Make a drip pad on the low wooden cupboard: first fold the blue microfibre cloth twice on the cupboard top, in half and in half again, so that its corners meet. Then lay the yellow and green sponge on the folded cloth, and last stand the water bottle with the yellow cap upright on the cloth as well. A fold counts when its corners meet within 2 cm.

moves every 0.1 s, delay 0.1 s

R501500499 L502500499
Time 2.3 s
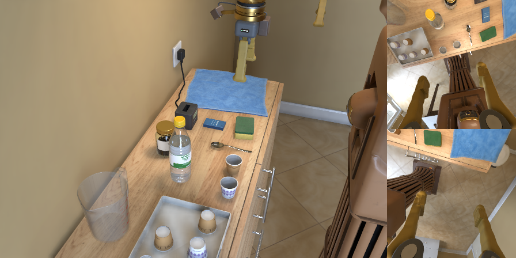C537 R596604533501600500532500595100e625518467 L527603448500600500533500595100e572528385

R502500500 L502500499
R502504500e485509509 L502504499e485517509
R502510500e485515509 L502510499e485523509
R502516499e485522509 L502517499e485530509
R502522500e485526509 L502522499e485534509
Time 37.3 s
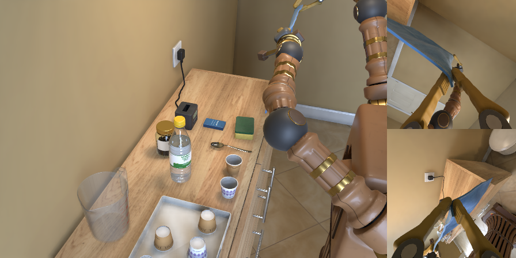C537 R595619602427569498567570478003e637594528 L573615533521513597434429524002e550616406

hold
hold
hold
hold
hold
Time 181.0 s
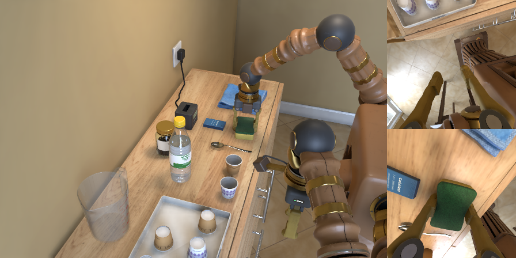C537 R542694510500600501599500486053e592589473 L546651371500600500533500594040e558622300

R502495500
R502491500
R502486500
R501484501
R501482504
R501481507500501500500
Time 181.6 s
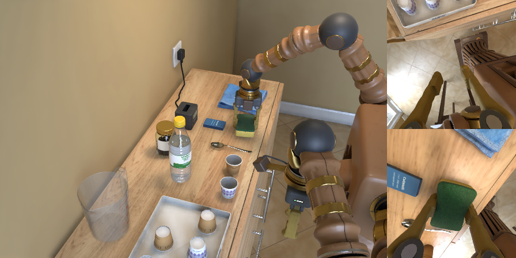C537 R542690510500600500599500485053e594588472 L546651371500600500533500594040e558622300

R501481511
R501482515500502500500
R500485519500502500500
R499488522500503500500
R499492524500503500500
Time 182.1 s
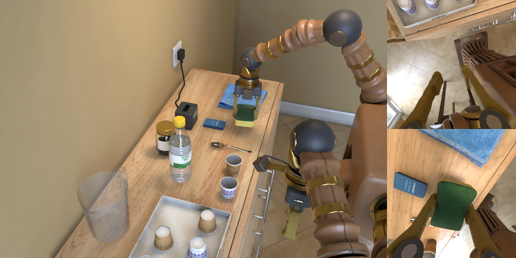C537 R542682517500600500599500483053e596586475 L546651371500600500533500594040e558622300

R498495526500504500500
R497498531500504500500
R495499535500505500500
R495499540500505500500
R494499543501506501500
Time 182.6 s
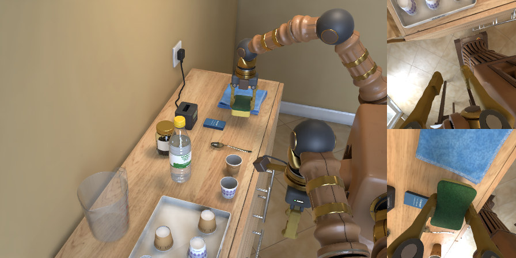C537 R540681530501600500597499477053e593590485 L546651371500600500533500594040e558622300

R495499543501506501500
R494499542501506500500
R494499540501505500500
R494499537500504500500
R495499531500503501500
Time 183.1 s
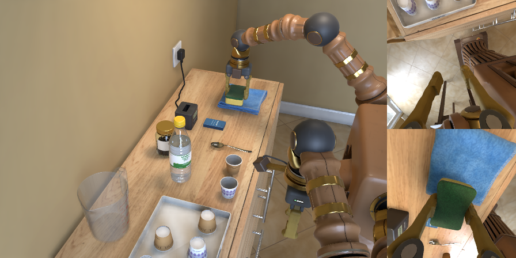C537 R537681548501600500595499469053e589597497 L546651371500600500533500594040e558622300

R496499525
R498501519501502501500
R499504514501501500500
R500507510
R501509507
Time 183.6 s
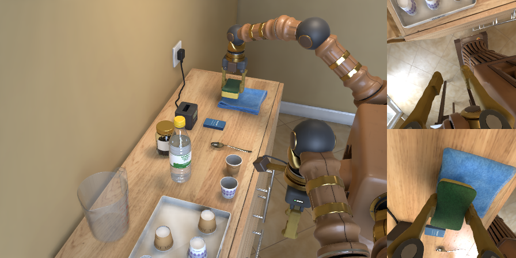C537 R535682558501600500594499467053e587603504 L546651371500600500533500594040e558622300

R501509503
R501509501
R501508499
R502507499
R503506498
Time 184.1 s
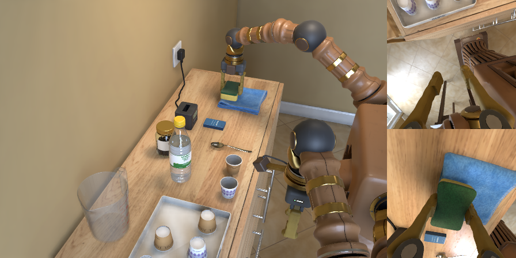C537 R534686559501600501594499467053e586605505 L546651371500600500533500594040e558622300

R503506499
R502505499
hold
R502501499
hold
